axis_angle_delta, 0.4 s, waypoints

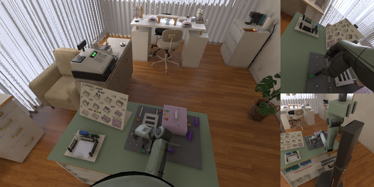R 510 -83 124, 5 5 -100, 77 64 7, 40, tips 19 27 149, 31 86 150, 8 86 150, -13 48 80. Base. Camera 109 -14 990, 69 -11 -72, -16 -99 0

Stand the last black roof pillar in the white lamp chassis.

position: -0.5 -2.2 -2.6; rotation: -0.44 0.08 -0.90 1.1; thumb: 0.0 0.0 0.0; index: 0.0 0.0 0.0; middle: 0.0 0.0 0.0; ring: 0.0 0.0 -0.1
base: 0.0 0.0 0.0
